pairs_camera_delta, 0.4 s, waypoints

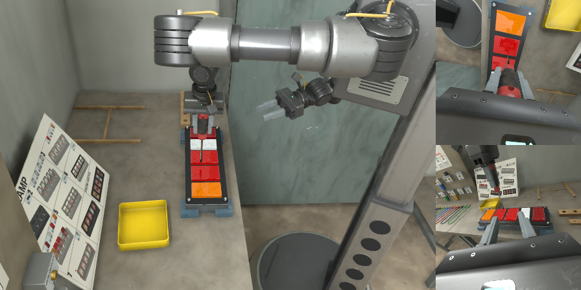R 148 -105 1294, -92 35 -17, -36 -63 69, 41. L -46 -48 1181, -6 75 66, -100 -2 -7, 32. Base. Camera 967, 6 -75 -66

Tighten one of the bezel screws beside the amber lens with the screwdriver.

R: position x=+0 y=+0 z=+0 rotation rx=+0.0 ry=+0.0 rz=+0.1 | L: position x=-24 y=+61 z=-70 rotation rx=+0.7 ry=-11.4 rz=-10.3 grip=-32
